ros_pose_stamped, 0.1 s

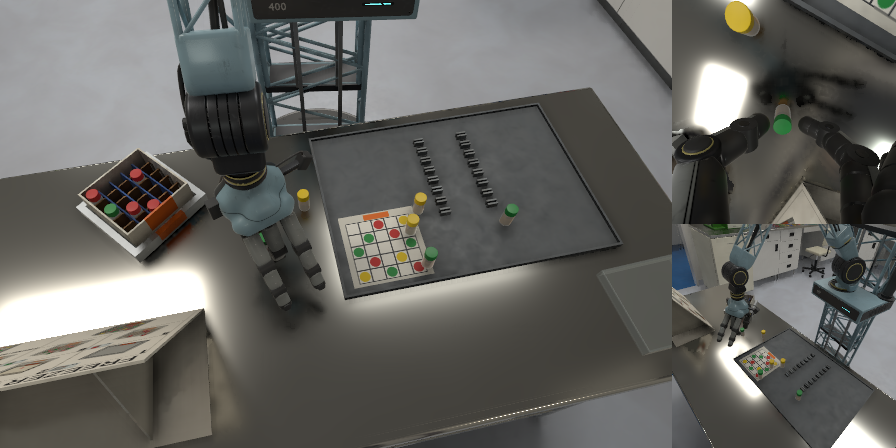R 651 -77 923, 0 0 -100, 86 51 0, 32, tips 0 -28 175, 30 124 157, 0 27 178, -30 124 157. Camera 1022 31 1583, -51 2 -86, 4 100 0
pose: {position: {x: 0.6510, y: -0.0774, z: 0.9232}, orientation: {x: -0.495, y: -0.869, z: 0.000, w: 0.003}}
gripper: {position: 0.0321}
thumb: {thumb_x: 0.0000, thumb_y: -0.0285, thumb_z: 0.1754}
index: {index_x: 0.0303, index_y: 0.1244, index_z: 0.1571}
middle: {middle_x: 0.0000, middle_y: 0.0269, middle_z: 0.1785}
ring: {ring_x: -0.0303, ring_y: 0.1244, ring_z: 0.1569}

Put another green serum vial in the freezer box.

pose: {position: {x: 0.6504, y: -0.0773, z: 0.9239}, orientation: {x: -0.495, y: -0.869, z: -0.001, w: 0.002}}
gripper: {position: 0.0246}
thumb: {thumb_x: 0.0000, thumb_y: -0.0245, thumb_z: 0.1764}
index: {index_x: 0.0303, index_y: 0.1239, index_z: 0.1571}
middle: {middle_x: 0.0000, middle_y: 0.0210, middle_z: 0.1785}
ring: {ring_x: -0.0303, ring_y: 0.1244, ring_z: 0.1570}
